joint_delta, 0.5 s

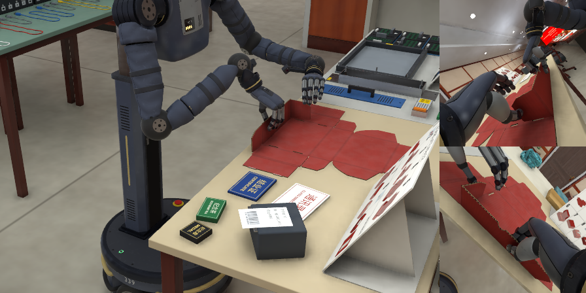R joints 16 13 -48 122 -1 -92 37, 421 -9 843, 1 0 -100, 97 25 1, 0, tips 16 41 123, 20 54 125, 3 50 123, -12 48 120, -28 51 109. L joints 7 40 -17 96 120 -54 -87, 477 147 869, 27 -66 -71, -19 68 -71, 50, tips 15 -14 124, 21 -79 125, 4 -79 125, -12 -80 122, -28 -82 109. Torso joints 700. Base. Camera 1098 -1535 1624, -44 77 -46, 87 50 1

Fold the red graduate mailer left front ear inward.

R497501499492501506500500t498528486i499480490m501493496r500498499l500500500 L492474461553442561540499t500499500i500500500m500500500r500500500l500500500 B500500500
